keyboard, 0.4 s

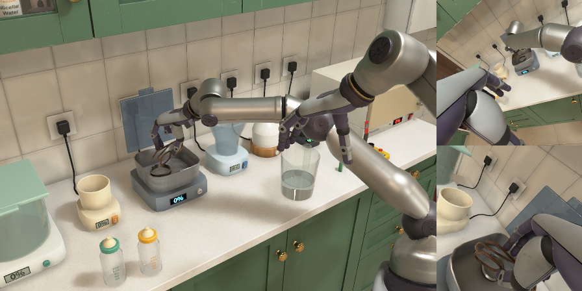R -163 666 1154, -15 99 7, -89 -17 42, 35, tips 17 25 137, 25 77 138, 6 76 137, -11 28 71. L 198 446 764, 0 100 0, 82 0 -57, 106, tips 17 12 136, 28 -115 137, 6 -116 138, -18 -116 134. Camera 832, 0 50 87, 100 1 0

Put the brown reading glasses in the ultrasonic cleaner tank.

R> d1 f9 w1 k1 l1 x15
